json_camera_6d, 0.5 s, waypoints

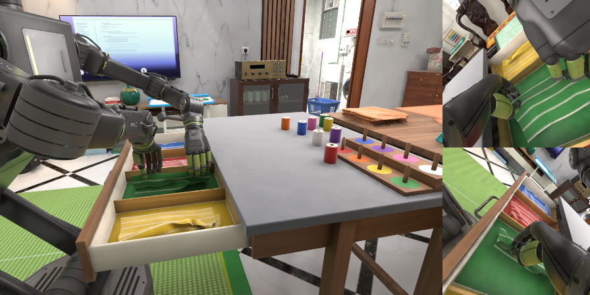R -238 88 789, 2 94 33, -18 -33 93, 0, tips 16 43 122, 21 58 125, 4 57 124, -12 54 122, -28 56 109. L -90 79 815, 3 94 33, -18 -32 93, 0, tips 15 -43 121, 21 -57 124, 5 -59 124, -12 -56 122, -27 -57 109. Base. Camera 1041, -2 -94 -33
{"right": {"position": [-0.238, 0.088, 0.789], "rotation": [-0.984, 0.080, -0.160, -0.177, -0.326, 0.929], "gripper": 0.000, "thumb": [0.016, 0.043, 0.122], "index": [0.021, 0.058, 0.125], "middle": [0.004, 0.057, 0.124], "ring": [-0.012, 0.054, 0.122], "little": [-0.028, 0.056, 0.109]}, "left": {"position": [-0.090, 0.079, 0.815], "rotation": [-0.983, 0.085, -0.163, -0.182, -0.320, 0.930], "gripper": 0.000, "thumb": [0.015, -0.043, 0.121], "index": [0.021, -0.057, 0.124], "middle": [0.005, -0.059, 0.124], "ring": [-0.012, -0.056, 0.122], "little": [-0.027, -0.057, 0.109]}, "base": [0.000, 0.000, 0.000]}

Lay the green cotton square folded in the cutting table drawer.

{"right": {"position": [-0.234, 0.107, 0.767], "rotation": [-0.984, 0.080, -0.161, -0.178, -0.325, 0.929], "gripper": 0.000, "thumb": [0.016, 0.047, 0.120], "index": [0.020, 0.052, 0.123], "middle": [0.004, 0.057, 0.124], "ring": [-0.012, 0.054, 0.121], "little": [-0.028, 0.056, 0.109]}, "left": {"position": [-0.085, 0.097, 0.791], "rotation": [-0.983, 0.087, -0.163, -0.182, -0.319, 0.930], "gripper": 0.000, "thumb": [0.016, -0.047, 0.120], "index": [0.021, -0.054, 0.123], "middle": [0.004, -0.059, 0.124], "ring": [-0.012, -0.057, 0.122], "little": [-0.027, -0.057, 0.109]}, "base": [0.000, 0.000, 0.000]}
